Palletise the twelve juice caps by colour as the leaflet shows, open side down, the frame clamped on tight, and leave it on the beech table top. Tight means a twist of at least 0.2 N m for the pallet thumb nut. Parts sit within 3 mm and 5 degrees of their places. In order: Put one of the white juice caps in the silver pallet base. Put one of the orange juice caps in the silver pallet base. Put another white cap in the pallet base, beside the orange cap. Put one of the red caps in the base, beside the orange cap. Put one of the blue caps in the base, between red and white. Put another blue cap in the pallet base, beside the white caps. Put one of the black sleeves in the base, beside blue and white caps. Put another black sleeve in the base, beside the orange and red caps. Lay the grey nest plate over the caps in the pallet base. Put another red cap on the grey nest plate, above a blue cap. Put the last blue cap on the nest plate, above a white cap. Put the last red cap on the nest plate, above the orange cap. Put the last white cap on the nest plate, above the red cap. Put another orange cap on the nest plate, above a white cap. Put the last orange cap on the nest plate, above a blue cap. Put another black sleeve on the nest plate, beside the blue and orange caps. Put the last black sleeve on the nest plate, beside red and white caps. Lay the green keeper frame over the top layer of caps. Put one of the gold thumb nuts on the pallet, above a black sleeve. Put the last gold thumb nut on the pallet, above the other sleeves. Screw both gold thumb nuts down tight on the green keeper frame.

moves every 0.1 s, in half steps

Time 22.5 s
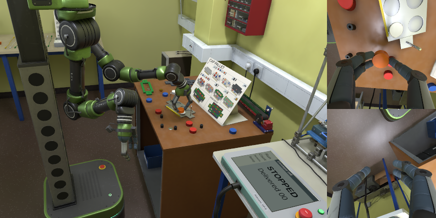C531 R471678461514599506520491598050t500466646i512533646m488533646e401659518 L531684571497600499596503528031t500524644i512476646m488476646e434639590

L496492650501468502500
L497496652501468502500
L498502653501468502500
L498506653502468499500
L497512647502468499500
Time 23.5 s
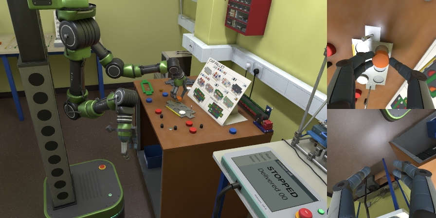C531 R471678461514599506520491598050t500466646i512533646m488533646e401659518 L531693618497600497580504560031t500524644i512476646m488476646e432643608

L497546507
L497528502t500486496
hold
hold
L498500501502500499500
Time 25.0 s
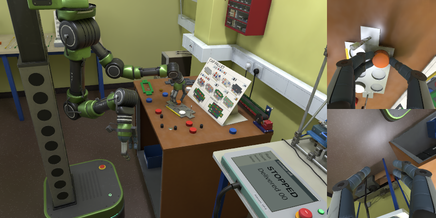C531 R471678461514599506520491598050t500466646i512533646m488533646e401659518 L530700618497600498579504561031t500524645i512476646m488476646e432643609

hold
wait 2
Lt500493498i500506498m500507498
L498496501t500499500i500501500m500501500
L498494501t500501500i500498500m500498500
L498490501t500502500i500497500m500497500
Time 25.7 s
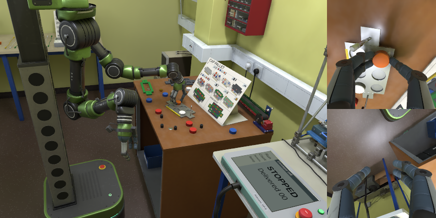C531 R471678461514599506520491598050t500466646i512533646m488533646e401659518 L530700618497600498579504561034t500526645i512475646m488475646e432643609

L500482500t500503500i500496500m500496500
L500472500t500508500i500492500m500492500
L504452502t500510500i500490500m500491500
L510436507500498500500
L527438538500492500500
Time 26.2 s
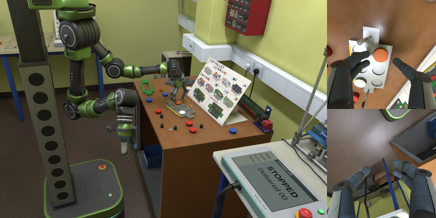C531 R471678461514599506520491598050t500466646i512533646m488533646e401659518 L531694619497600498579504561054t500536645i512465646m488465646e433642609

L537450572500486500500m500498500
L529468607500482500500
L508482629500480500500
L481492639500480500500
L462500640502478499500
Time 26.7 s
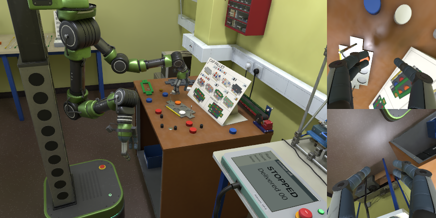C531 R471678461514599506520491598050t500466646i512533646m488533646e401659518 L535687637497600497572504569057t500537645i512463646m488464646e438637616

L451508628502478499500
L449516612502480499500
L457526584502484499500
L467532560500488500500
L481524536500492500500
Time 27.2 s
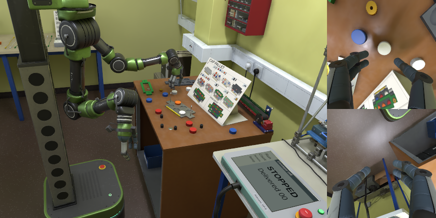C531 R471678461514599506520491598050t500466646i512533646m488533646e401659518 L527691658498600497563503578057t500537645i512463646m488464646e434640623

L488514518
hold
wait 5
L499500498
hold
hold
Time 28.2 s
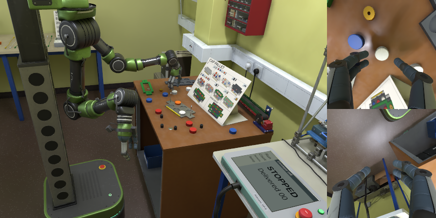C531 R471678461514599506520491598050t500466646i512533646m488533646e401659518 L526693660498600497561504579057t500537645i512463646m488464646e433640624

hold
L500514500
L502532499502500499500
L500544497
L499546496
L498532497
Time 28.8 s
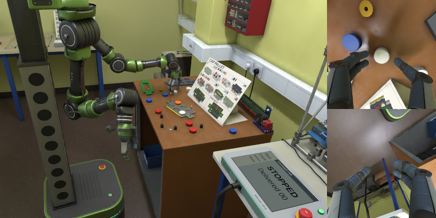C531 R471678461514599506520491598050t500466646i512533646m488533646e401659518 L526699660498600498561503579057t500537645i512463646m488464646e433640624

hold
L497506500
hold
hold
hold
L498500501t500496500i500504500m500504500
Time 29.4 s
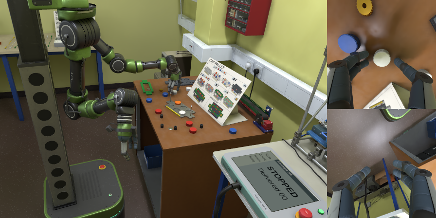C531 R471678461514599506520491598050t500466646i512533646m488533646e401659518 L526701659498600498561503579057t500537645i512463646m488464646e433640624

L497498502t500488500i500512500m500512500
L498498504m500512500
Lt500496500i500503500m500503500
L498496501t500494499i500505499m500505499
L497488500t500498500i500503500m500503500
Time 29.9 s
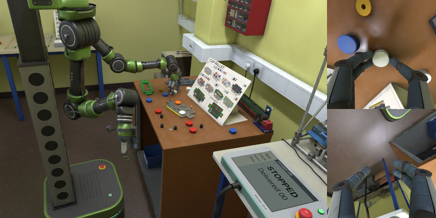C531 R471678461514599506520491598050t500466646i512533646m488533646e401659518 L526701660498600498561503579035t500526645i512474646m488474646e433640624

L499460498t500497500i500504500m500504500
L500434493t500497500i500502500m500502500
L508418463500504500500t500488497i500508498m500508498
L514418426500510500500t500480493i500514496m500514496
L522434389500516500500m500514495
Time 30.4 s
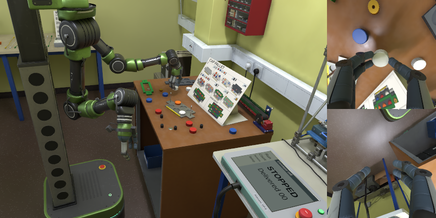C531 R471678461514599506520491598050t500466646i512533646m488533646e401659518 L528689654498600498564502577031t500523644i512475646m488475647e433640622

L527454368500518500500t500483494i500515496m500515495
L530472359501518502500t500485495i500514496m500515496
L530482356500518500500t500486495m500514496
L531490358498520501500t500486496i500513497m500513497
L533496359498520501500t500487496
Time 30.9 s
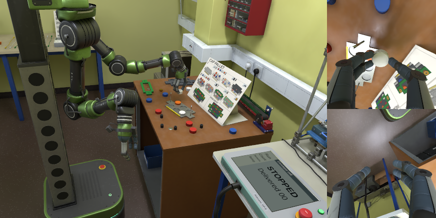C531 R471678461514599506520491598050t500466646i512533646m488533646e401659518 L534684627498600499573503569031t500523645i512475646m488475646e436640612

L532510362498520501500i500512497
L529526369500518500500
L521548402499514498500t500488496i500511497m500512497
L512564440
L503568473m500511497
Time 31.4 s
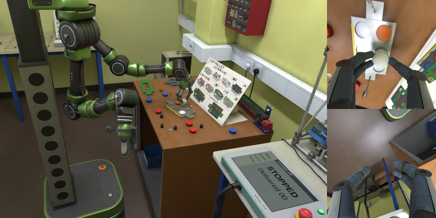C531 R471678461514599506520491598050t500466646i512533646m488533646e401659518 L539692607497600499579503561031t500524645i512475646m488475647e440636604

L500558490499502498500t500488497
L499538498
L498520501
hold
hold
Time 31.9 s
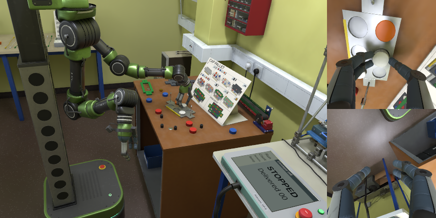C531 R471678461514599506520491598050t500466646i512533646m488533646e401659518 L539698606498600498579503561032t500524645i512475646m488475647e440636603

Lt500489496i500510497m500510497
Lt500489497
Li500509498
hold
L498498501
L500498503500500503500
L501500504
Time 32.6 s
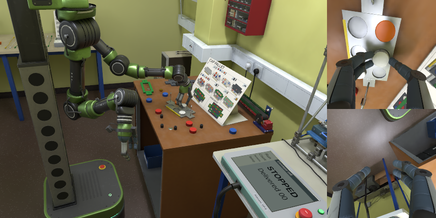C531 R471678461514599506520491598050t500466646i512533646m488533646e401659518 L539698606497600498579503561032t500524645i512475646m488476646e440636603

L500506503
L498508501
L498510501
hold
L498504501
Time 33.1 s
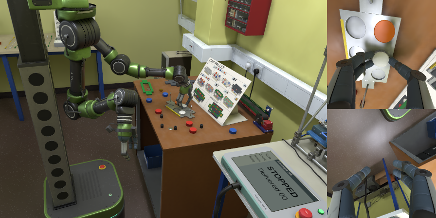C531 R471678461514599506520491598050t500466646i512533646m488533646e401659518 L539700606496600498579504561032t500524645i512475646m488476646e441635603

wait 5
L497500502
hold
hold
L497498502t500492498i500507498m500507498
L496496501t500497499i500502499m500502499
L497494500t500501500i500499500m500499500
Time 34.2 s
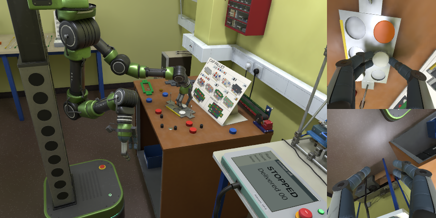C531 R471678461514599506520491598050t500466646i512533646m488533646e401659518 L539700607496600498579504561033t500525645i512474646m488475646e441635603

L497490500t500502500i500498500m500498500
L497482500t500503500i500497500m500497500
L497472500t500504500i500496500m500496500
L494452499t500511500i500490500m500490500
L486432498500496500500
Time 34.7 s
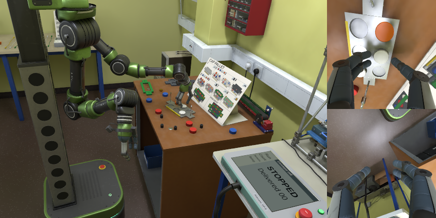C531 R471678461514599506520491598050t500466646i512533646m488533646e401659518 L539695607496600498579504561048t500533645i512467647m488468647e441635603

L455432485500488500500i500494500
L419442472500480500500t500503500
L389464461500474500500
L373480455500472500500
L366496453500470500500
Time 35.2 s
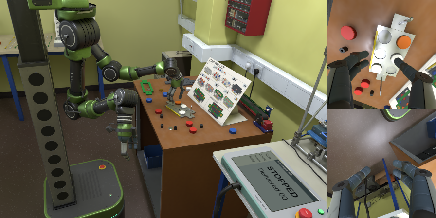C531 R471678461514599506520491598050t500466646i512533646m488533646e401659518 L523686600498600498570503571057t500537645i512464646m488463647e429644601

L368506452500470500500
L378516456500472500500
L395524462500474500500
L417532473500478503500
L439536480500484503500
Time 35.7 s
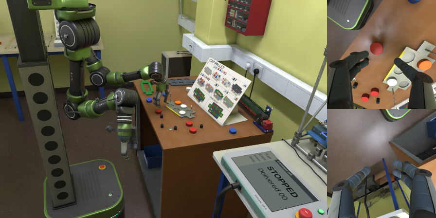C531 R471678461514599506520491598050t500466646i512533646m488533646e401659517 L502690593499600498557503582057t500537645i512464646m488463647e412653600

L464528487500490503500
L481518494500494500500
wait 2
L497498500500500500500
hold
L497502500
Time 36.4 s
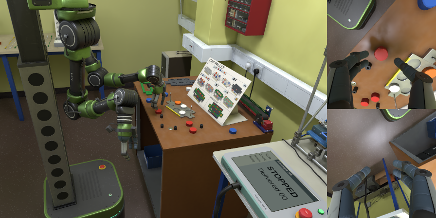C531 R471678461514599506520491598050t500466646i512533646m488533646e401659517 L499693591498600498554503584057t500537645i512464646m488463647e409655600

L497516500
L496534498
L498544497
L499546498
L499534498
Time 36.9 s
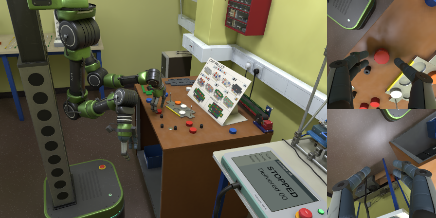C531 R471678461514599506520491598050t500466646i512533646m488533646e401659517 L499699591498600498554503584057t500537645i512464646m488463647e408655600

hold
hold
hold
hold
Lt500496500i500504500m500504500
Lt500488500i500512500m500512500
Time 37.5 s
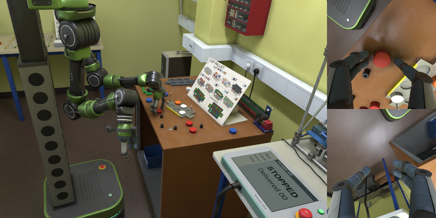C531 R471678461514599506520491598050t500466646i512533646m488533646e401659517 L499701591498600498554503584056t500537645i512464647m488464647e407655600

Li500512500m500512500
Lt500499500i500501500m500501500
Lt500494499i500505499m500505499
Lt500497500i500504500m500504500
Lt500493499i500506499m500506499
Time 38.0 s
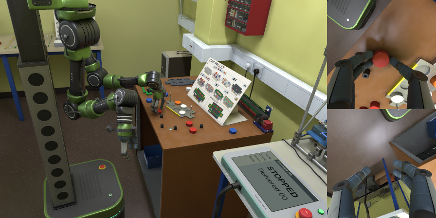C531 R471678461514599506520491598050t500466646i512533646m488533646e401659517 L499701591498600498554503584035t500526645i512474646m488474646e407655600

Lt500487496i500511497m500510497
L498498501t500480492i500515495m500515495
L498496501t500482493i500514496m500514496
L498488501i500515496m500515496
L497464500t500483495
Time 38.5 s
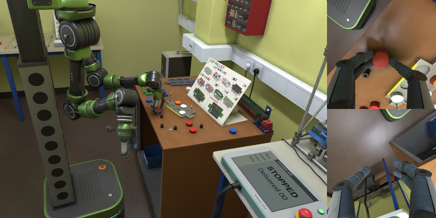C531 R471678461514599506520491598050t500466646i512533646m488533646e401659517 L499701591498600498554503584031t500524644i512475646m488476646e408655600

L500438503
L518424519500494500500t500484495
L543422543500488500500i500514496m500514496
L567438567500482500500
L583458586501478502500t500485495i500513496m500513496
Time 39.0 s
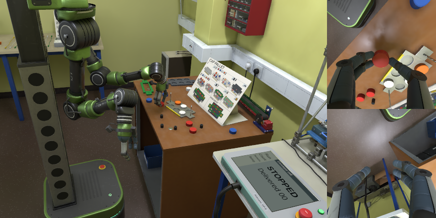C531 R471678461515599506520491598050t500466646i512533646m488533646e401659517 L504689596499600497550503587031t500524644i512476646m488476646e414653600

L585488589501478502500
L579514584501480502500
L556538561500486500500
L531552537
L512556516500496497500
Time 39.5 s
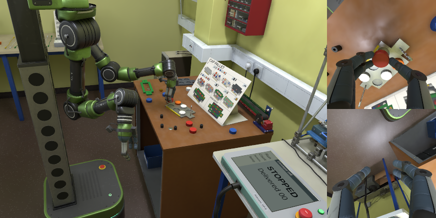C531 R471678461514599506520491598050t500466646i512533646m488533646e401659518 L518691610497600497539504592031t500524644i512476646m488476646e427646603

L502550503
L500534500
hold
hold
hold
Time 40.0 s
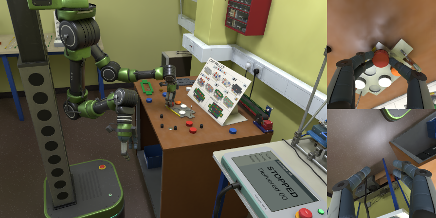C531 R471678461514599506520491598050t500466646i512533646m488533646e401659518 L518698610498600498539503592031t500524644i512476646m488476646e427646603

hold
hold
L498500501498500501500
L500500500
L500504500
L499508498
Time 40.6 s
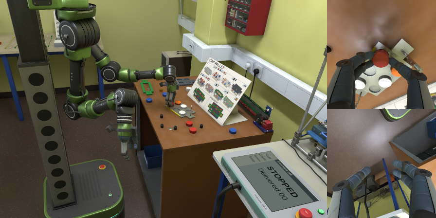C531 R471678461514599506520491598050t500466646i512533646m488533646e401659517 L519699610498600497539504592031t500524644i512476646m488476646e427646604

L499510498
hold
L497504500
hold
hold
Lt500493498i500507498m500506498
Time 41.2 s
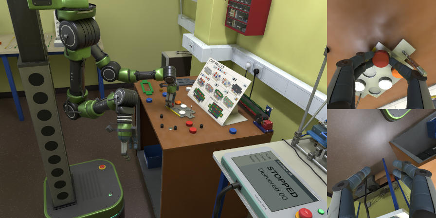C531 R471678461514599506520491598050t500466646i512533646m488533646e401659517 L519700610498600497539504592031t500524644i512476646m488476646e427646603

L497496500t500499500i500501500m500501500
L498494501t500501500i500498500m500499500
L500490500t500502500i500497500m500497500
L498484501t500503500i500496500m500496500
L498474501t500508500i500492500m500492500
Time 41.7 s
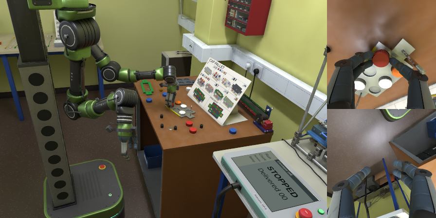C531 R471678461514599506520491598050t500466646i512533646m488533646e401659518 L519699610498600497539504592037t500527645i512473646m488473646e427646603

L498452497500498500500t500510500i500491500m500491500
L493434490500494500500m500492500
L465434478500488500500
L428448475500480500500t500502501i500498500
L396470498500474500500
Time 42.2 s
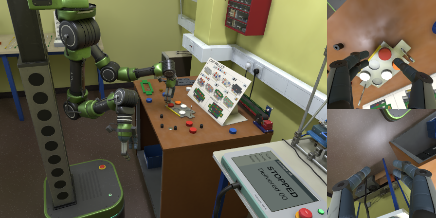C531 R471678461514599506520491598050t500466646i512533646m488533646e401659517 L515689607498600497534504594056t500537645i512464646m488463646e425647603

L379488534500470500500
L376504564500470500500
L380514583500470500500
L393518584500472500500
L409520579501476502500
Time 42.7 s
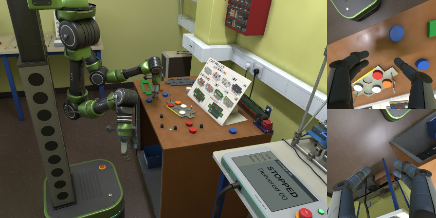C531 R471678461514599506520491598050t500466646i512533646m488533646e401659517 L493689617500600496515504599057t500538646i512464646m488463646e407656607

L427524564501480502500
L446526548501484502500
L465520530
hold
L492504506
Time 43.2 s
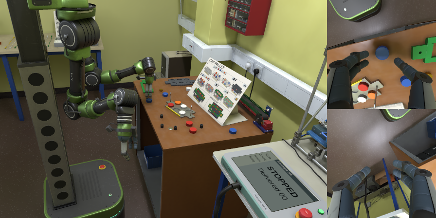C531 R471678461514599506520491598050t500466646i512533646m488533646e401659517 L483693626500600497505503600057t500538646i512464646m488463646e398658609

hold
hold
hold
L499516498
L500530497500498500500
L499542498
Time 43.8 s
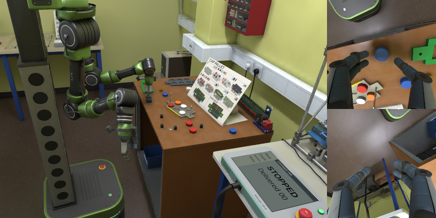C531 R471678461514599506520491598050t500466646i512533646m488533646e401659517 L483695626499600497505503600057t500538646i512464646m488463646e398658609

L499542498
L497530500
L497518500
hold
hold
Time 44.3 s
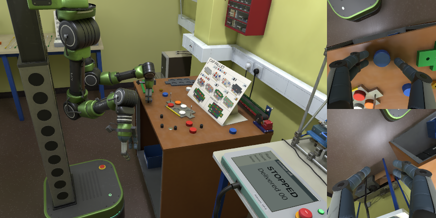C531 R471678461514599506520491598050t500466646i512533646m488533646e401659517 L483701626499600497504503600057t500538646i512464646m488463646e397659609

hold
hold
Lt500492500i500508500m500508500
Lt500488500i500512500m500512500
Lt500488500i500512500m500512500
Lt500497499i500502500m500502500
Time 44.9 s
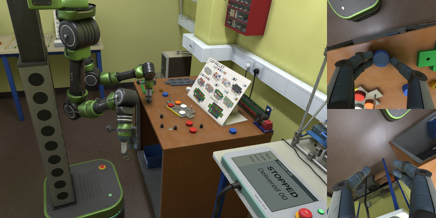C531 R471678461514599506520491598050t500466646i512533646m488533646e401659517 L483701626499600497504503600035t500527646i512474646m488474646e397659609

Lt500490497i500507499m500507499
Lt500483494i500513497m500512497
Lt500479492i500517495m500517495
Lt500481493
L498496501t500483494
